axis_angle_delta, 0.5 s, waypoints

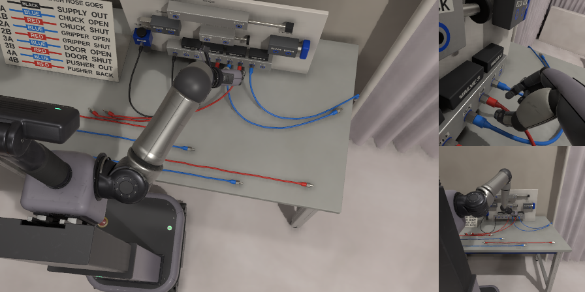R 524 -390 881, 58 -7 -81, -12 -99 0, 12, tips 12 22 104, 13 57 105, 6 37 62, -8 34 55. Base. Camera -178 -425 2281, 30 4 -95, 9 -100 -2

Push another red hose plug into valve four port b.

position: -6.0 7.4 1.8; rotation: -0.10 -0.11 -0.99 21.0; gripper: 1.3; thumb: 0.0 -0.1 0.1; index: 0.0 0.1 0.0; middle: 0.0 0.0 0.0; ring: 0.0 0.0 0.0
base: 0.0 0.0 0.0
